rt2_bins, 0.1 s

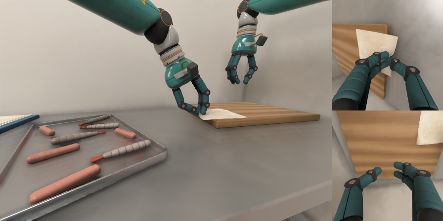R 580 -454 972, 0 0 -100, 10 100 0, 27, tips 0 -22 146, 12 21 146, -12 21 146. L 504 -230 885, -4 -49 -87, 8 87 -49, 0, tips 0 3 145, 12 -5 147, -12 -4 147. Base. Head -18 12. Camera 184 -29 960, 93 -30 -21, -31 -95 0

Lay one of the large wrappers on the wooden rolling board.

0 128 128 128 128 128 128 201 128 128 128 128 128 128 128 128 128 128 129 127 127 128 128 255 128 128 128 128 128 128 128 128 128 128 128 128 128 128
